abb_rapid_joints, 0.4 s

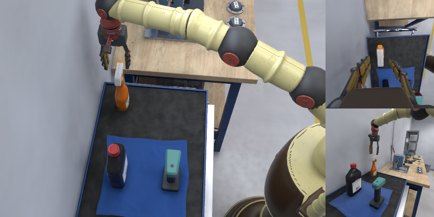R joints -24 58 8 33 0 80 69, 797 338 267, 0 0 -100, -71 -71 -1, 64. Torso joints 430. Camera 25 773 1344, 40 -35 -85, -64 -77 1
MoveAbsJ [-23.7,57.5,8.2,33.1,0.2,80.4,68.7], vmax, fine, tool0;
g_MoveTo 63.8;
Set_torso [430.0];

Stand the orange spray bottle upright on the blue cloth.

MoveAbsJ [-23.7,57.5,8.9,33.6,0.2,79.2,68.7], vmax, fine, tool0;
